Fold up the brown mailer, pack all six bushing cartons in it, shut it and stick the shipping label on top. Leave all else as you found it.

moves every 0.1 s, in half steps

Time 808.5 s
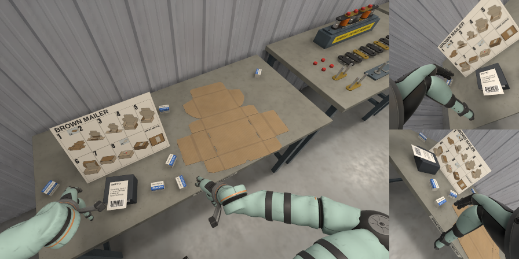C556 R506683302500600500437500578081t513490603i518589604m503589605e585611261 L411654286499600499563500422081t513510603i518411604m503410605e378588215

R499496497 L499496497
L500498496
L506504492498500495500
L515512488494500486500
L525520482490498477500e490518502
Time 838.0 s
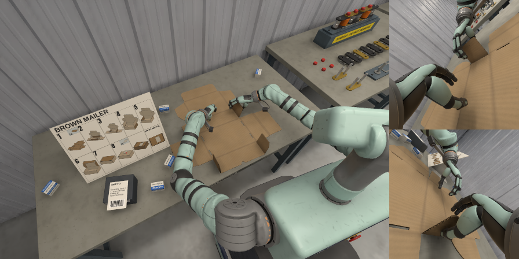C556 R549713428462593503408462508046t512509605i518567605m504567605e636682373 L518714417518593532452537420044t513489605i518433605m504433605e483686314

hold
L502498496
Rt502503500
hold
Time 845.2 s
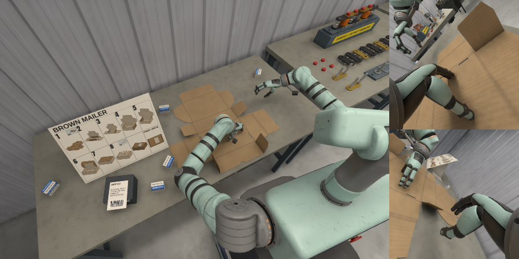C556 R583698440462593502408462507044t513511605i518567605m504567605e655671376 L548722391500600502424501435081t513511603i518411604m504409605e486685317

R446520490500494500500 Lm500501501
R432528487500494500500
R429534486500494500500
R435538487502494501500 Lm499501502
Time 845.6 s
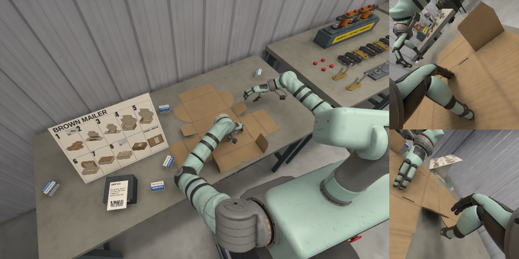C556 R568705437462593500407462502044t513511605i518567605m504567605e645674377 L548722391500600502424501435081t513511603i518411604m504409605e486685317

R447540488 Lt499500500m499502502
R463540492
R474530493
R478512491
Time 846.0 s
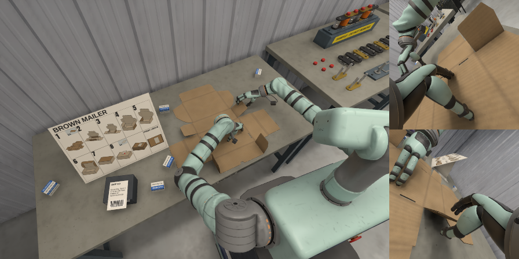C556 R560713435462592500408462501044t513511605i518567605m504567605e636677376 L548722391500600502424502435081t512511603i518411604m504409605e486685317

R478500491 Lm499503501
R477498488
R476494485
R477486488 Lt501500500
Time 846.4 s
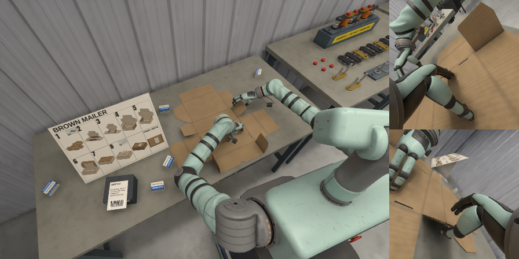C556 R555712433462592500408462501044t513511605i518567605m504567605e635678376 L548722391500600502424502435081t512511603i518411604m503409605e486685317

R479482489
R483484489 Lm500503501
R479484489 Lm500504502
R469484486
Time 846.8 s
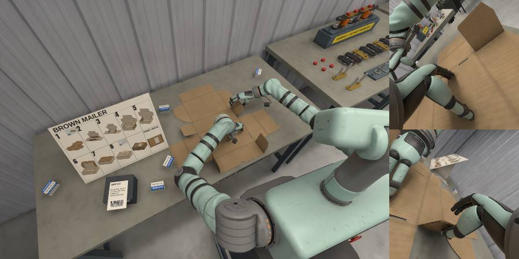C556 R550709431462592501408462501045t513510605i518567605m504567605e634677376 L548722391500600502424502435081t513511603i518411604m504409605e486685317

R461486480
R458494476
R459504479
R460512482 Lm499504501
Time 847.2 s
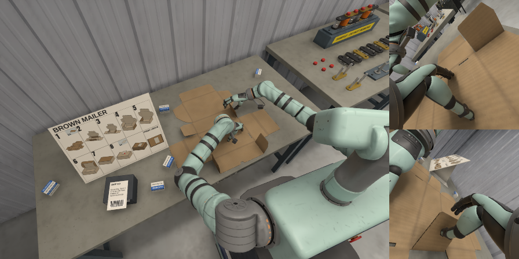C556 R541709426462592500408462501045t512510605i518567605m504567605e629678375 L548722391500600502424502435081t513511603i518411604m504409605e486685317

R464518482t500502499
R468522483 Lm499505501
R475526487500500500500t501502499
R485532490t501502500
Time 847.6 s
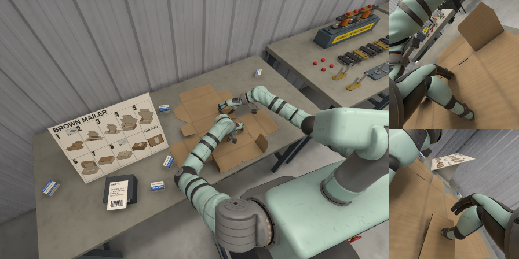C556 R535715423462593500407462501044t512511604i518567605m504567605e624680374 L548722391500600502424502435081t513511603i518411604m503410605e487685317

R496516495
R510482503
R522460509
R531458514e527480517 Lm500506502
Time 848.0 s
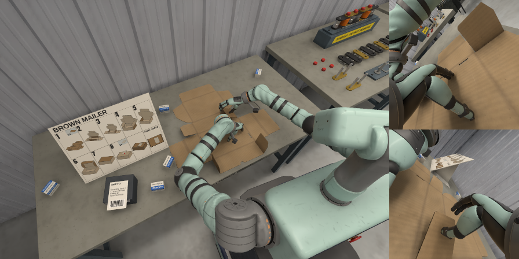C556 R537712424462593500407462501043t513512604i518567605m504567605e625679374 L548722391500600502424502435081t513511603i518411604m503409605e487685317

R538468518t501499501
R541480521t500499500
R542494519504492493500t500499500
R541508512512480481500
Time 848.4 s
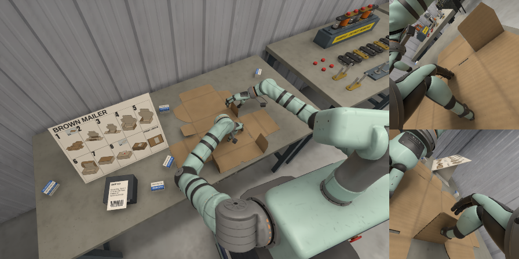C556 R545709428464593501407464498043t513511604i518567605m504567605e631676377 L548722391500600502424502435081t513511603i518411604m503410605e487685317

R533512506517470475500
R517512498522466471500
R505508491523464469500 Lm500506502
R504508488523464469500
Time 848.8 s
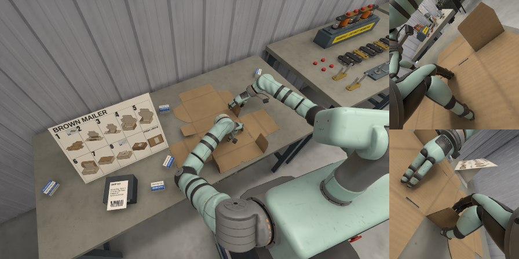C556 R551712429485598511406490467044t513511604i518567605m504567605e627670380 L548722391500600502424502435081t513511603i518411604m504410605e486685317

R503514490517474475500
R502522496508488488500
R502526501 Lm499507502
R502524501
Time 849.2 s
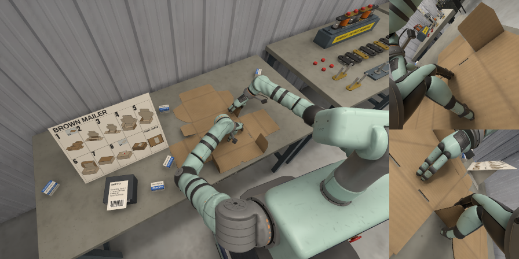C556 R551717428492598516409499458044t513511604i518567605m504567605e623669380 L548722391500600502424502435081t513511603i518411604m504410605e487685317

R503516499
R501506498
hold
hold
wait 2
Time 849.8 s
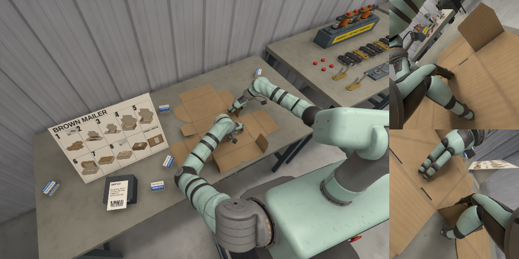C556 R552719428492598516409499458044t513511604i518567605m504567605e623670379 L548722391501600502424502435081t513511603i518411604m503410605e487685317

Rt500505500i500495500m500495500 L495488497t500489501i500505501m500508500
R499496497 L493466496t500484501i500511501m500512500
Rt500505500i500495500m500495500 L491442500500498500500t499484501i500512501m500510499
Rt500504500i500495500m500495500 L480428503t499487500m500511499e483474511
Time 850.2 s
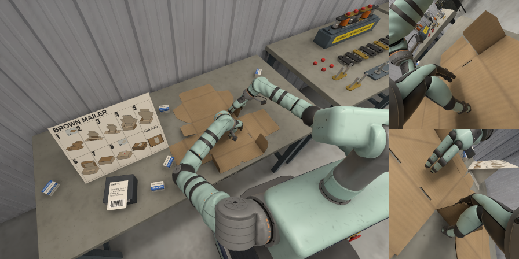C556 R551719429492598516409499458035t513515604i518563605m504563605e623670379 L546715391500600501424501435064t513497604i518422606m503421605e484681318

Rt500504500i500495500m500495500 L461434509505496496500t500494500i500508499m500512500e475478501
R499496497i500495500m500495500 L444446516509492491500t500495500i500509499m500505500e468482488
R499496497t500504500i500495500m500495500 L427458519510488489500t500497500i500503499m500505500e465490475
Rt500504500i500495500m500495500 L417470518513488489500t500499500m501500500
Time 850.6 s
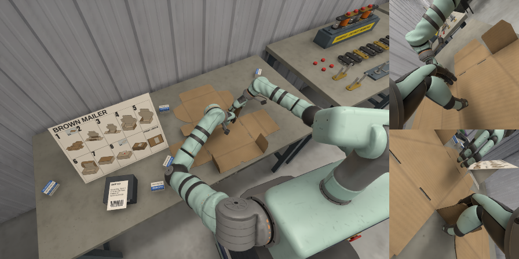C556 R551719428492598516409499458026t513519604i518557605m504557605e623670379 L535703395505600507428509431047t513490604i518431605m503430605e477678316

R508498497i500495500m500495500 L409476518514488489500t501489499i500505500m500504499
R516496499t499504500i500495500m500495500 L407476519514486489500t500499500i500503500m500502500
R524496501500502500500t499504500i500495500m500495500 L408480517513486489500t500493500i500506500m500503500
R533498501500504500500t500504500i500495500m500495500 L410484517513486489500t499504500i500500501m500500501
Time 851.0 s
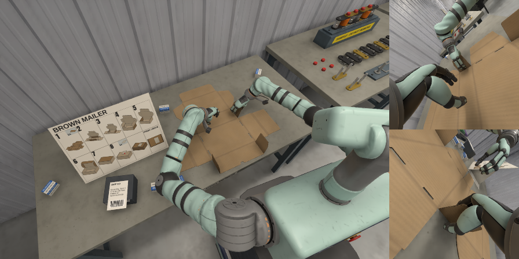C556 R554719429492598516409499459016t513523604i518552605m504551606e626670379 L514698399513597518437522426040t513486604i518433605m503433605e470677308

R541498503500504500500t500504500i500495500m500494500 L413490516514486489500i500499500
R546496506500504500500t500504499i500497499m500498499 L417496516514488489500m500499500
R544498507498504499500t501514495i499490496m500496497 L433512517511490492500
R537500506t503523490i499485492m500493495 L450530514507492495500
